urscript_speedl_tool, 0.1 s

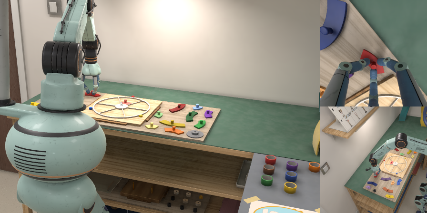R -329 703 2004, 0 100 0, 100 0 0, 21, tips 0 -18 147, 16 9 146, -16 9 146. Base. Camera 734, 1 36 93, 100 -2 0

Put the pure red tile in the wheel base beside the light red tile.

speedl(in_tool([0.000, 0.000, 0.003, 0.00, 0.00, 0.00]), a=5)
rq_move(234)
set_thumb([0.000, 0.030, -0.001])
set_index([-0.020, -0.011, 0.000])
set_middle([0.019, -0.010, 0.000])
set_base([0.000, 0.000, 0.00])
